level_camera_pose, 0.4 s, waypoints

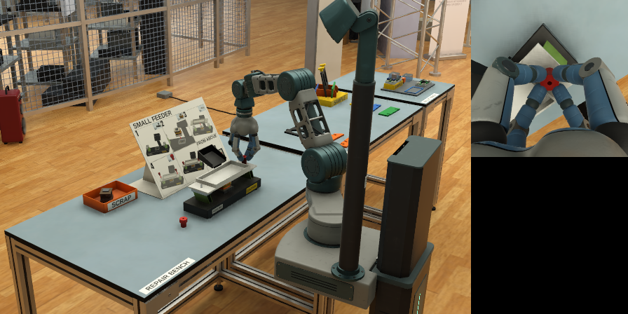R 35 864 2103, 1 100 0, 82 0 -58, 19, tips 0 -19 155, 19 0 156, 0 19 156, -19 0 156. Base. Camera 995, 0 38 92, 100 0 0
R509716776501600500582500442019t500500500i500500500m500500500r500500500 B500500500

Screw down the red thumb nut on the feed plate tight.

R509715776501600500585499447020t500498500i502500500m500502500r498500500
